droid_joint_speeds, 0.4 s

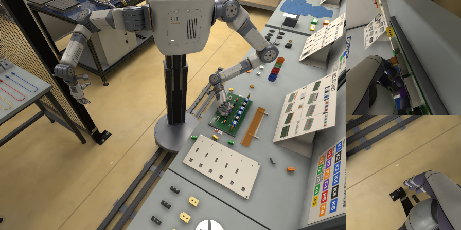R joints 107 134 -129 102 71 -76 -4, 62 -582 102, -66 24 -71, 67 -24 -71, 96, tips 15 -12 123, 21 106 124, 4 106 125, -13 107 122, -28 104 102. L joints 20 52 -103 114 -56 -88 49, 320 262 29, 60 65 -47, -74 67 -1, 10, tips 16 -29 107, 18 -63 108, 6 -45 63, -10 -43 56, -22 -42 51. Torso joints 819. Base. Camera 984 -191 910, -62 9 -78, 17 99 -2

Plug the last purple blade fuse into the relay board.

[0.00, 0.00, 0.00, 0.00, 0.00, 0.00, 0.00, 0.00, 0.000, 0.000, 0.000, 0.000, 0.000, 0.000, 0.000, 0.000, 0.000, 0.000, 0.000, 0.000, 0.000, 0.000, 0.000, 0.00, 0.01, 0.00, 0.01, 0.00, 0.00, 0.00, 0.84, 0.001, 0.002, 0.000, 0.000, 0.000, 0.000, 0.000, 0.000, 0.000, 0.000, 0.000, 0.000, 0.000, 0.000, 0.000, 0.000, 0.000, 0.000, 0.000]
